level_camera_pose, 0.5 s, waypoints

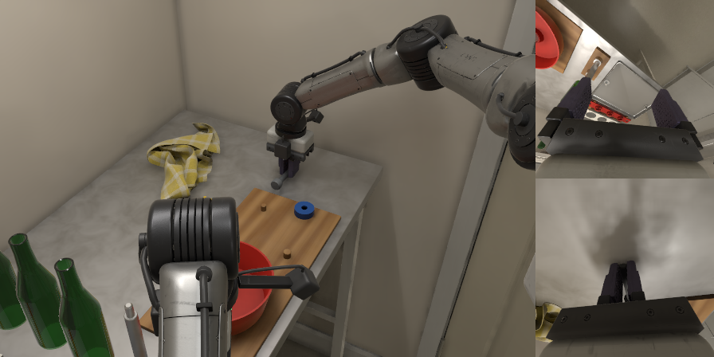R 50 752 1014, 0 100 0, 87 0 -49, 11. L -63 500 338, 0 100 0, 3 0 -100, 94. Camera 769, 0 61 79, 100 0 0
R512688504500600500587500451011 L484625334500600500503500400094

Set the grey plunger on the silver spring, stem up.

R513685503500600500587500451000
